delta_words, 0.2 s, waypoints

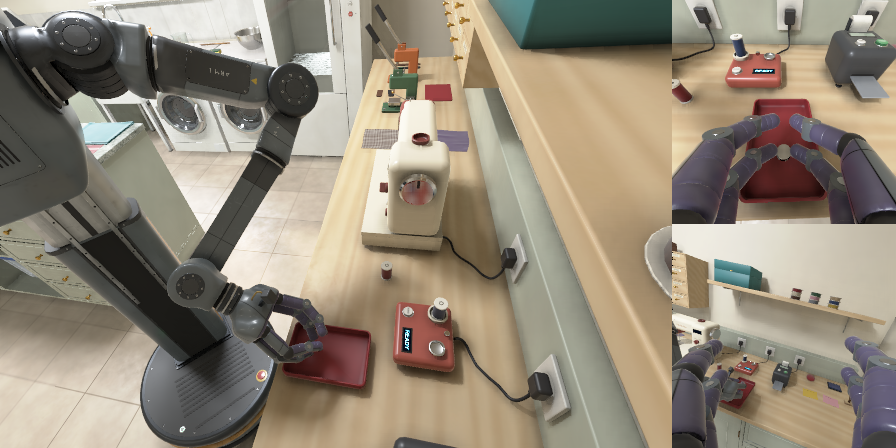R -460 193 107, 100 7 2, 3 -24 -97, 151, tips 22 -87 176, 22 87 176, -22 87 176, -22 -87 176. L -110 621 283, 77 61 -18, -23 0 -97, 11, tips 22 15 176, 22 -15 176, -22 -17 177, -22 18 177. Camera 695, -7 71 71, 100 10 0

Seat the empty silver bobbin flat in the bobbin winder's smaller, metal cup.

R right 0 L right 9 up 5 close 1t500500501i500500500m500507497r500492497
